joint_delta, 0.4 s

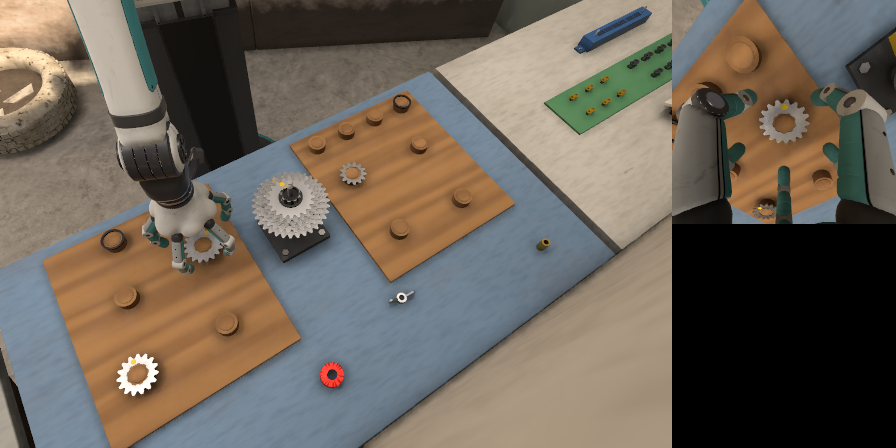R joints 8 46 110 1 24 -18, 538 -68 57, 0 0 -100, 99 17 0, 106, tips 0 -61 147, 58 -19 147, 36 49 147, -36 49 147, -58 -19 147. Torso joints 805. Base. Camera 942 21 770, -43 20 -88, 33 94 5

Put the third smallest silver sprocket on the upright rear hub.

R500503500497495506501t500500500i500500500m500500500r499501500l500500500 B500500500
